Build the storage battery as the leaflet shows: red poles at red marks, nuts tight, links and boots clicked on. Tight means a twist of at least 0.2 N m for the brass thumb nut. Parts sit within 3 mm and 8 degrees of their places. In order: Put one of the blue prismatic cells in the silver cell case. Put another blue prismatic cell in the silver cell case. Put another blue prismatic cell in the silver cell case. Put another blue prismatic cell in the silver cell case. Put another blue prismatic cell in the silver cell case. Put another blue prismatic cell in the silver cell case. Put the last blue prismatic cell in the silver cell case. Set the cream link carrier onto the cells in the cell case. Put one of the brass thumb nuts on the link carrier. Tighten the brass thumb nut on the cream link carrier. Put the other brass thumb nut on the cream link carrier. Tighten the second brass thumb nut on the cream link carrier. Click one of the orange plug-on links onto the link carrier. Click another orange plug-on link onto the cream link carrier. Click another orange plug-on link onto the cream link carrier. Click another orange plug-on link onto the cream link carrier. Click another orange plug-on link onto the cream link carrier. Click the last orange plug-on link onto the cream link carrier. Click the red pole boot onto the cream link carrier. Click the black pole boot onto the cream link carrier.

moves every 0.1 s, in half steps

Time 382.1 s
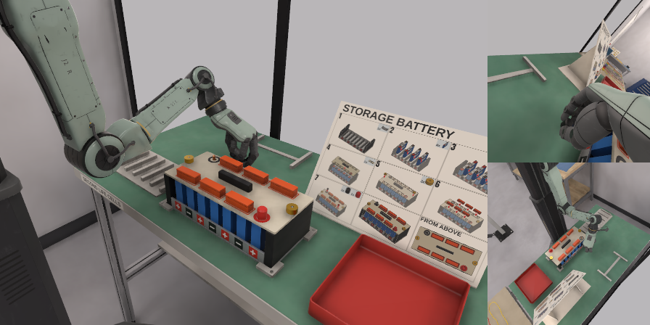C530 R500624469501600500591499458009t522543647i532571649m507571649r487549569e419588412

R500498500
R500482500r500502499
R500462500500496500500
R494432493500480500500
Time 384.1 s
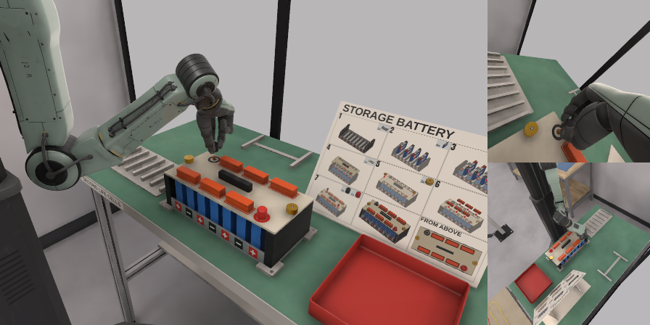C530 R481603451502600506521494598009t520543648i531570650m507571649r487552568e404588401

hold
hold
R500502500
R501506498498500505500
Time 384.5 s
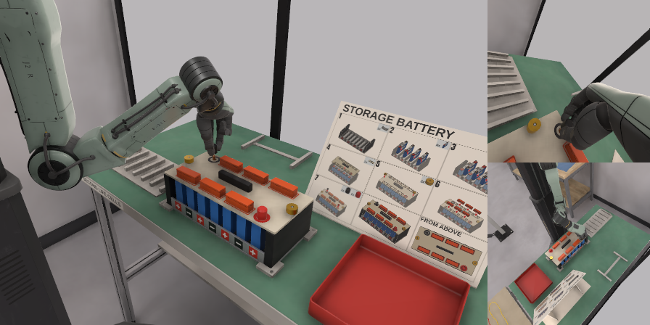C530 R481603450501600506517494598009t520543648i531570650m507571649r487552568e405588401

R503510497498500508500
R503512499
R500514500
R500514500
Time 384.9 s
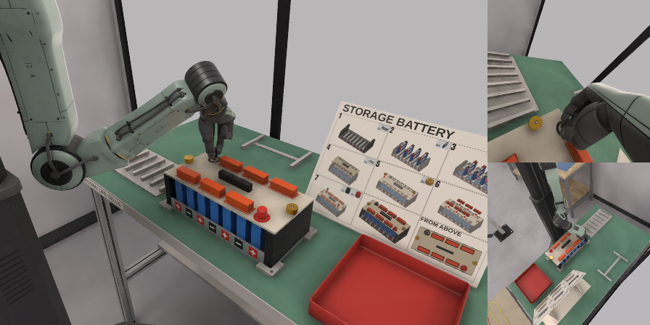C530 R481606450497600506517495598009t520543648i531570650m507571649r487552568e406588401

R502514501t498526489m501486494
R502514501
R500516500
R498516499
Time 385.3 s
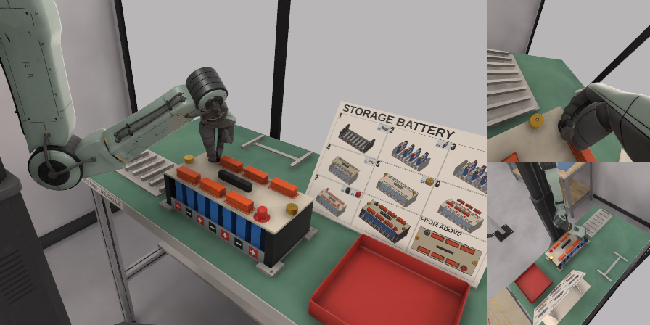C530 R481609450498600506517495598009t518543647i531570650m508572650r487552568e405588401

R499518497t500525490i497486495m499487494
hold
R498518499t504526490i497487495m499485494
Rt505527489i497486494m499485493
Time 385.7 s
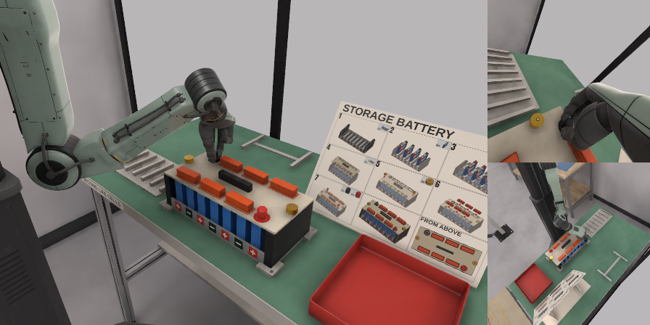C530 R481609450499600506517494598009t518543647i531570650m508572649r487552568e405588401

hold
Rt504525490i497487495m500486494
R500512500t503518494i498491497m500489496r499500499
R500506500t503511497i498494498m500493498
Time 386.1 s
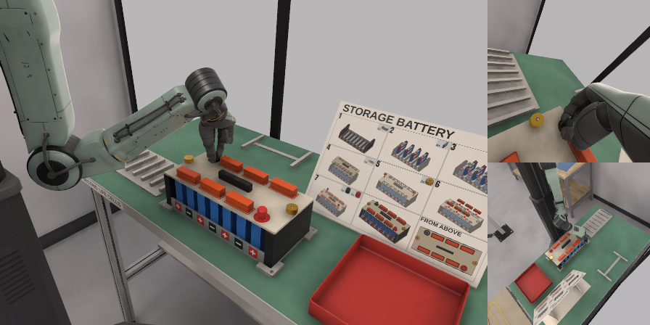C530 R481609450498600506517495598009t519543647i531571649m508572649r486552567e405588401

R498504499t502507498i498496498m500494498
R498500499t501505499i499497499m500496499
R498496499t501503499i499498499m501497499r500500501
R498492499t500502500i499498500r501500502
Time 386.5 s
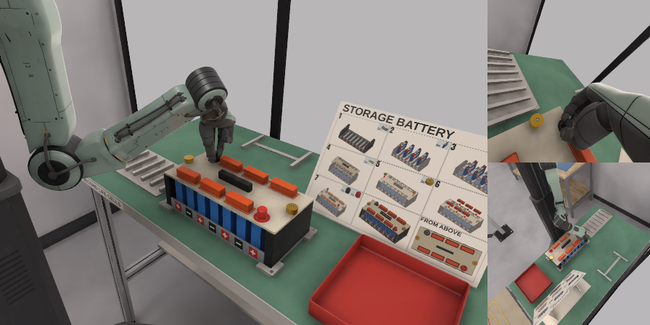C530 R481609450498600505517495598012t519541648i531572650m508573650r486552567e405588401

R498488499t500501500m501498500r501499503
R498486499t500501500i499498500r500499504
R498488499t500501500r500498504
Ri500498499r500499504
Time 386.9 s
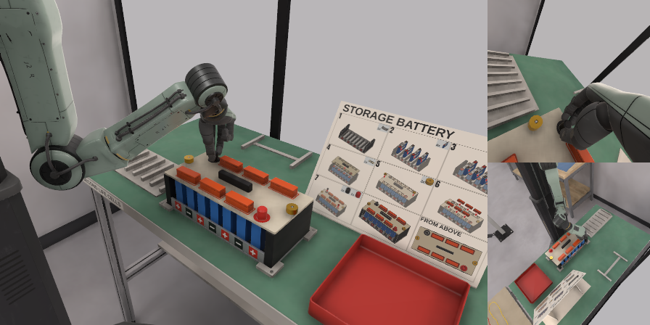C530 R481607450498600505517495598015t519540649i531573651m509575651r486550572e406588401

Rt500501500r500499503
hold
R499496497t500501500i500499500m500497499
R499494497t500501500m500499500
R499488497t500499500i499500500m500501500r500500499
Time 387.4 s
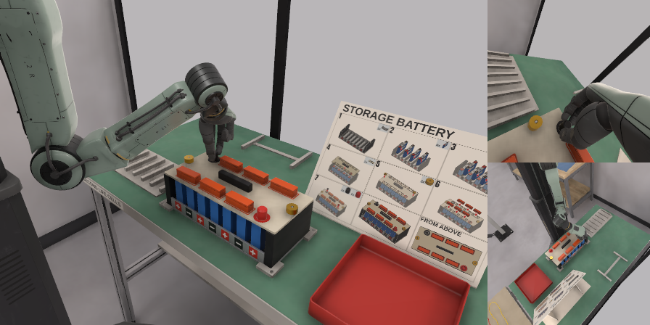C530 R481606450498600505517495598015t519540649i531574650m509575652r486549574e406588401

R498478499i500501500
R500470500t500498500m500500499
R500470500t500498500i500502500m500502499r500500501
R500474500t500495500i500505500m500504499r500500503
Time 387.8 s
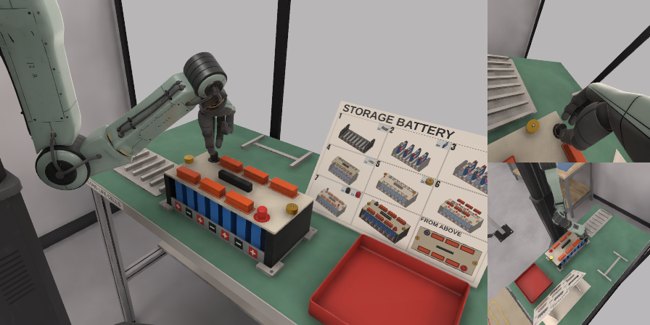C530 R481601450498600506517495598018t519538649i531575650m509576651r486549574e409588402

R500484500t501494500i500505500m500504499r500499504
Rr500499504
hold
Rr500500502
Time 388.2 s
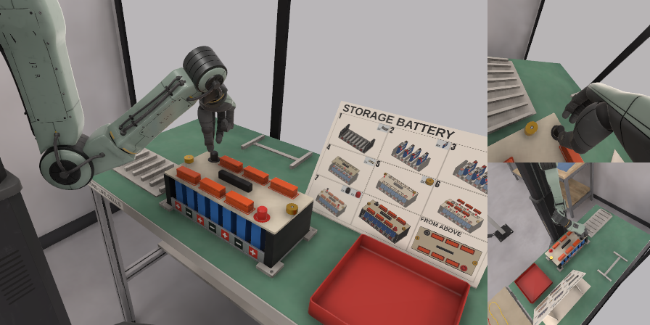C530 R481599450498600506517495598028t519533649i531580650m509580650r486548578e410588402

R500498500
R499482502t500499500i500501500
R498464508
R495450524t500496500i500504500m499504500
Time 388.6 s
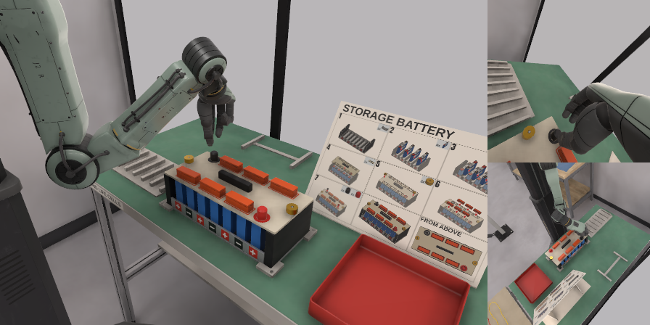C530 R480593452498600506517495598030t519532649i531581650m509581650r486548580e413588403

R492446541t500499500i500501500m499501500
R493458549t500497500i500503500m500503500
R491472553t500499500i500501500m500501500
R488484554t500496500i500504500m500504500
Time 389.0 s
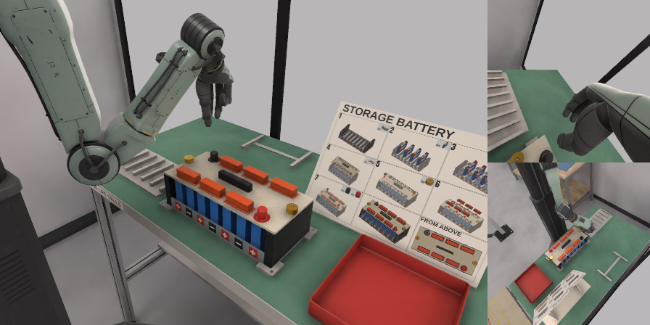C530 R479585461498600505517496598035t519529649i531584650m508584650r486548580e421588406

R489490552t500499500i500500499m500501500
R493494545t500497500i500503500m500503500
R492498536t500494500i500506500m500506500
R495500520t500491500i500510500m500509500
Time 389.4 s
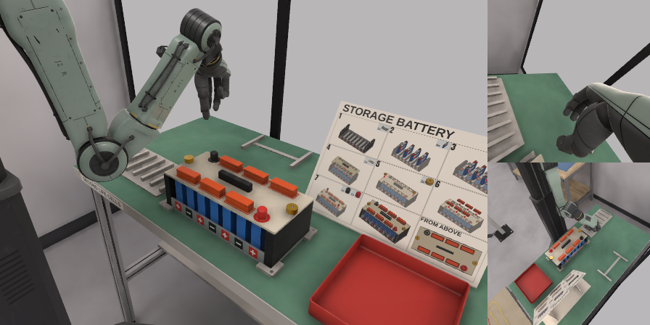C530 R477584471498600505517496598043t519525649i531587650m508588650r486548580e424588409

Rt500489500i500510500m500510500
Rt500492500i500508500m500508500
Rm500504500
hold
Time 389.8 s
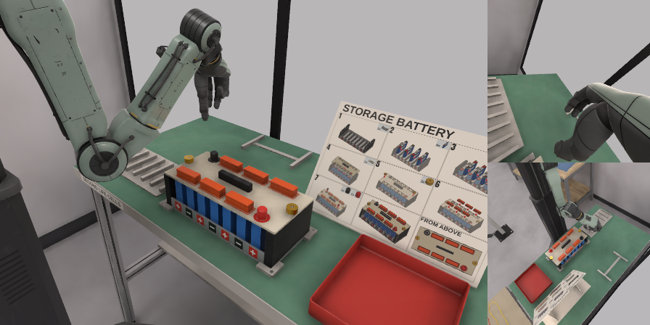C530 R477584472498600506517495598065t519514649i531599650m508598650r486548580e423588409

hold
hold
hold
R500500500
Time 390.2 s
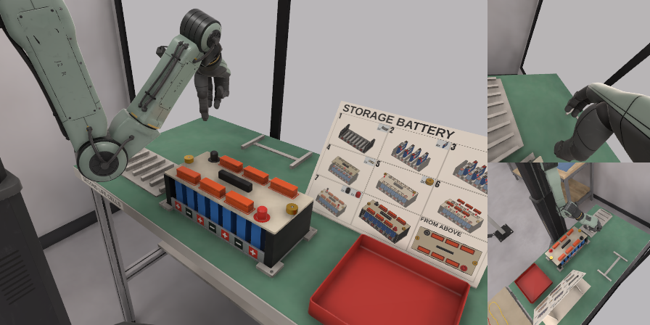C530 R477584472498600506517495598065t519514649i531599650m508598650r486548580e423588409

hold
hold
hold
hold
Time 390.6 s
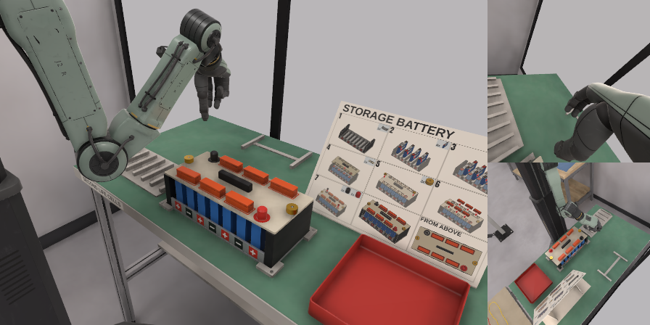C530 R477584472498600506517495598065t519514649i531599650m508598650r486548580e423588409

done
